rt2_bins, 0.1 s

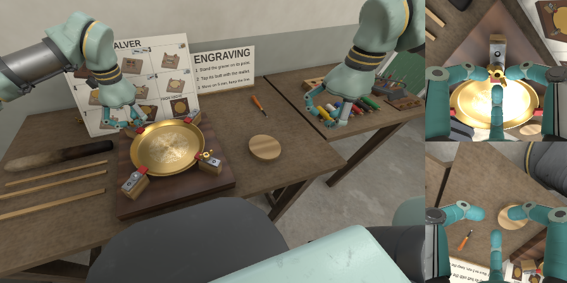R 350 -421 963, 0 0 -100, -6 100 0, 36, tips 0 -26 132, 23 13 133, -22 13 132. L 552 94 911, 1 -1 -100, 98 -22 1, 25, tips 0 23 132, 18 -10 132, -17 -8 132. Base. Head -17 49. Camera 100 -25 1280, 63 -19 -75, -30 -95 0

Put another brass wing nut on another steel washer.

0 128 128 128 128 128 128 190 128 128 128 128 128 128 128 128 128 123 126 129 128 128 128 137 128 134 134 131 126 134 123 125 134 128 128 128 128 128
